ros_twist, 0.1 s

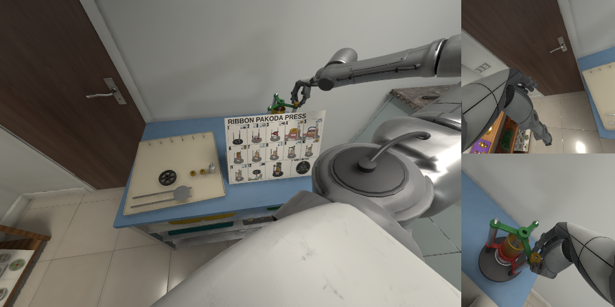R 473 -692 224, -2 0 -100, 96 -26 -2, 19, tips 16 34 134, 26 71 136, 6 68 134, -11 45 61. L 582 313 465, 0 0 -100, -100 0 0, 104, tips 9 10 133, 25 -112 135, 7 -113 135, -11 -113 131. Base. Head -35 50. Camera 117 -45 641, 52 -36 -77, -57 -82 0

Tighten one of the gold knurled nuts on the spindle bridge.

right_twist: {linear: {x: 0.005, y: 0.004, z: 0.001}, angular: {x: 0.02, y: 0.01, z: -1.61}}
right_gripper: {position: 0.004}
right_thumb: {thumb_x: 0.000, thumb_y: 0.000, thumb_z: 0.000}
right_index: {index_x: 0.000, index_y: 0.000, index_z: 0.000}
right_middle: {middle_x: 0.000, middle_y: 0.000, middle_z: 0.000}
right_ring: {ring_x: 0.000, ring_y: 0.014, ring_z: -0.002}
left_twist: {linear: {x: 0.000, y: 0.000, z: 0.000}, angular: {x: 0.00, y: 0.00, z: 0.00}}
left_gripper: {position: 0.104}
left_thumb: {thumb_x: 0.000, thumb_y: 0.000, thumb_z: 0.000}
left_index: {index_x: 0.000, index_y: 0.000, index_z: 0.000}
left_middle: {middle_x: 0.000, middle_y: 0.000, middle_z: 0.000}
left_ring: {ring_x: 0.000, ring_y: 0.000, ring_z: 0.000}
cmd_vel: {linear: {x: 0.000, y: 0.000}, angular: {z: 0.00}}
head: {pan: 0.00, tilt: 0.00}
